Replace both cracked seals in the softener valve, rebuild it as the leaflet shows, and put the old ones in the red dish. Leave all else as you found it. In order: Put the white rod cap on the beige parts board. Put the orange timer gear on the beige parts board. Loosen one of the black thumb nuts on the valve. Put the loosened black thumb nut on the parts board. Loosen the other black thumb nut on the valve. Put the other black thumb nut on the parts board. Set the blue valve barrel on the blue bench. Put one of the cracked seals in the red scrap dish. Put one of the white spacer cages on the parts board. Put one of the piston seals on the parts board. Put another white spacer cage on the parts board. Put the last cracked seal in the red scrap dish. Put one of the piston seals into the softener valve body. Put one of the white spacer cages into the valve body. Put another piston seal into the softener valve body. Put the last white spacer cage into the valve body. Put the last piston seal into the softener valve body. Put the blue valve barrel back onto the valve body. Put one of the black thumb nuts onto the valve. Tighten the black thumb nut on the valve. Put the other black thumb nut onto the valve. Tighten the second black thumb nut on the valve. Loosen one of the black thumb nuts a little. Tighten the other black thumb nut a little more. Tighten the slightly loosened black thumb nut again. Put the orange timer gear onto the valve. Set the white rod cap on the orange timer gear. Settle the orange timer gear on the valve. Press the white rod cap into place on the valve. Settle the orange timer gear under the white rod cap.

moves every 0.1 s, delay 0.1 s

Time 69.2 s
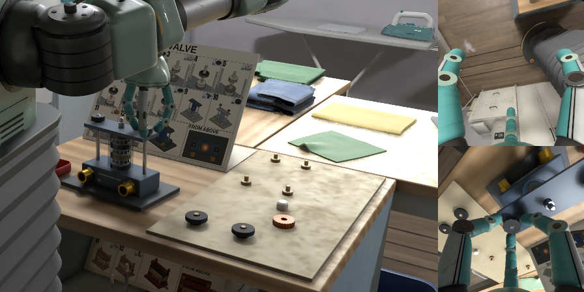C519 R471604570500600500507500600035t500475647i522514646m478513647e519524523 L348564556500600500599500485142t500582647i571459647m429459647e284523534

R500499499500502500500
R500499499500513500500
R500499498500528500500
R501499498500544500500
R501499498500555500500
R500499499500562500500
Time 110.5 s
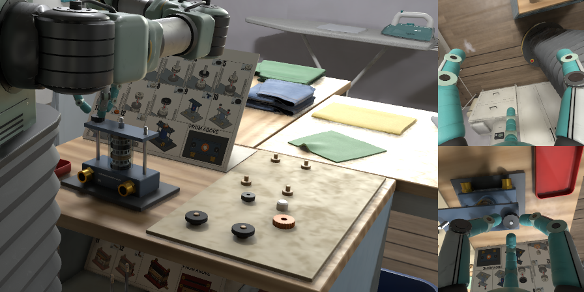C519 R443602587500600500459500591029t500476645i518511645m481511645e497549541 L348564556500600500599500485142t500582647i571459647m429459647e284524534

Rt500498501i505503502m495502502
Ri506503502m495503502
Rt500496502i506503502m494504502
Ri502501501m497502501
Rm499500500
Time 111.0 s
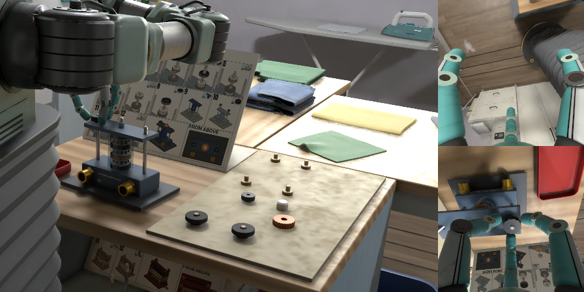C519 R444604587500600500459500591037t500474646i524514647m477513647e497550541 L348564556500600500599500485142t500582647i571459647m429459647e284524534

hold
Ri499500500
R500498499
R500498499
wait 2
Rt500504500i496497500m504498500
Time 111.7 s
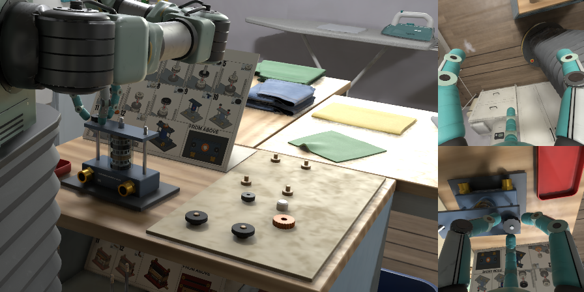C519 R444604587500600500459500591037t500473647i523514647m477513646e497550541 L348564556500600500599500485142t500582647i571459647m429459647e284524534

Rt500505500i495497500
Rt500505500i495497500m504498500
Rt500505500i495497500m504498500
Rt500505500i499499499m504498500
Rt500500499m504498500
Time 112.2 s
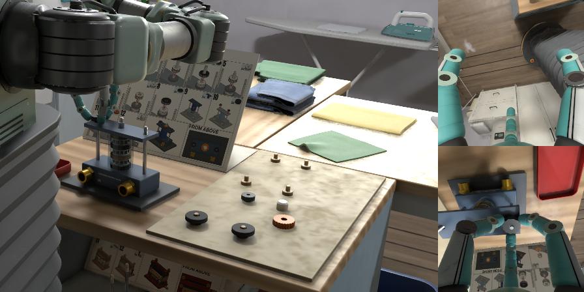C519 R443604587500600500459500591027t500480647i519511647m482510647e497550541 L348564556500600500599500485142t500582647i571459647m429459647e284524534

Rt500505498i493496497m505497498
Rt500511495i484491493m512493494
R500499498500498500500t500514494i481489490m514491491
R500499498500487500500i482489491m514492492
R500498498500472500500
R501498498500455500500
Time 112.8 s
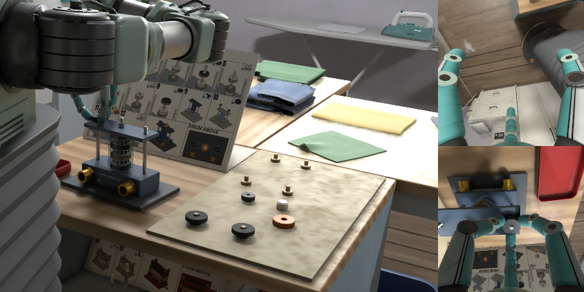C519 R443604587500600500447500584023t500481646i517512647m483509646e497549541 L348564556500600500599500485142t500582647i571459647m429459647e284524534

R501498498500444500500i484488492
R501498498500437500500
R501498498500435500500i485487491m516494492
R501498498500434500500t500513494i484486490m517493491
R501498498500434500500t500515493i482485489m519492490
